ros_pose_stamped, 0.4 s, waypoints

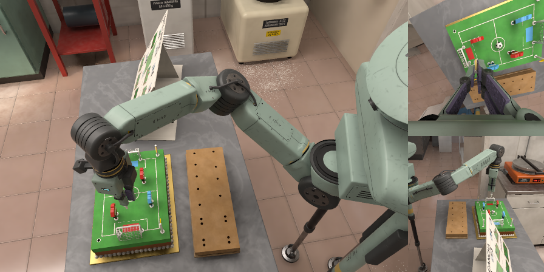R 725 172 205, -1 0 -100, 2 -100 0, 4. Base. Camera 461 481 907, 12 -60 -79, -98 -20 0
pose: {position: {x: 0.7251, y: 0.1718, z: 0.2050}, orientation: {x: 1.000, y: 0.009, z: -0.003, w: 0.001}}
gripper: {position: 0.0044}
base: {forward: 0.0000, left: 0.0000, turn_left: 0.000}

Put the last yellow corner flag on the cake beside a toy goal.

pose: {position: {x: 0.7612, y: 0.2107, z: 0.2055}, orientation: {x: 0.954, y: -0.301, z: 0.000, w: -0.001}}
gripper: {position: 0.0005}
